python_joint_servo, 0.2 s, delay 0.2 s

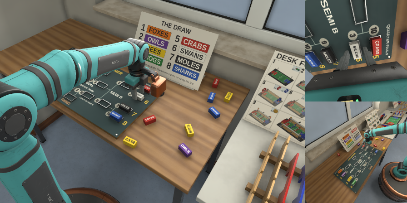R joints -20 -1 114 0 67 99, 584 187 841, 0 0 -100, 98 19 0, 42. Camera 108 -400 1556, 49 51 -71, 72 -69 0
arm.servo_j([-0.344, -0.026, 1.990, -0.002, 1.178, 1.726])
arm.gripper.move(0.042)

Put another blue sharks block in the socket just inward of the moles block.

arm.servo_j([-0.237, 0.020, 1.886, -0.002, 1.237, 1.910])
